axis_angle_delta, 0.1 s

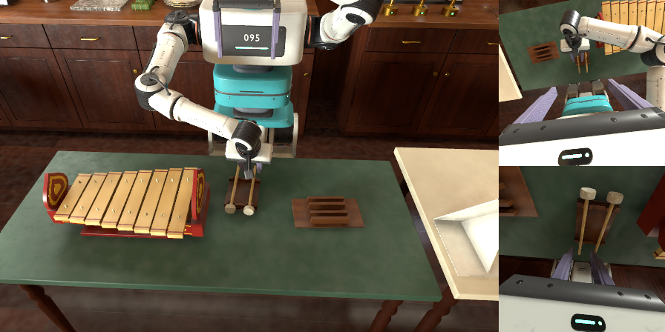R 358 12 114, -48 2 -88, -7 -100 1, 41. L 305 -5 481, 0 0 -100, 0 -100 0, 128. Base. Camera 1172 51 871, -74 -4 -68, -6 100 0

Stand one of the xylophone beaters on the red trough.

right position: 0.2 0.0 -2.0; rotation: 0.73 -0.68 -0.11 0.7; gripper: 3.6
left position: 0.0 0.0 0.0
base: 0.0 0.0 0.0
